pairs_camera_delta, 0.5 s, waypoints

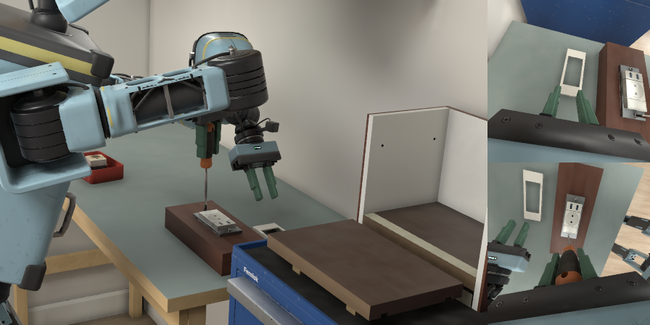R -78 -27 1773, -5 95 32, -60 22 -77, 33. L 51 73 1876, 27 92 -29, -87 11 -48, 30. Base. Camera 728, 5 -95 -31

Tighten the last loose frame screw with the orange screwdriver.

R: position x=+1 y=-5 z=+0 rotation rx=+2.7 ry=-54.9 rz=-17.6 grip=-33 | L: position x=+0 y=+0 z=+0
